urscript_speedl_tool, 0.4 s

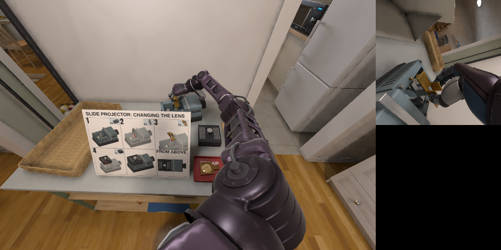R -68 458 614, -32 87 38, -94 -23 -26, 21, tips 12 21 105, 20 55 105, 5 55 106, -9 36 47, -18 35 43. Base. Head -48 47. Camera 610, 0 74 67, 100 0 0

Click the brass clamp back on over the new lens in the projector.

speedl(in_tool([0.005, 0.004, 0.012, -0.01, 0.00, 0.00]), a=5)
rq_move(233)
set_thumb([0.000, 0.000, 0.000])
set_index([0.000, 0.000, 0.000])
set_middle([0.000, 0.000, 0.000])
set_ring([0.000, 0.000, 0.000])
set_little([0.000, 0.000, 0.000])
set_base([0.000, 0.000, 0.000])
set_head([0.00, 0.00])
